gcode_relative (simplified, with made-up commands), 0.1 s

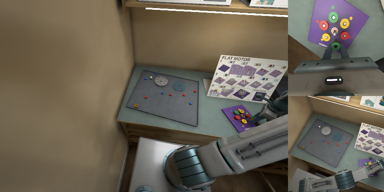R 401 -458 64, 0 0 -100, 80 -59 0, 27. Base. Camera -4 163 683, 59 11 -80, 18 -98 0

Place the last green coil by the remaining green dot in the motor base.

G91 G1 X-0.2 Y0.2 Z-1.9 A0.0 B0.0 C0.0 S21.9
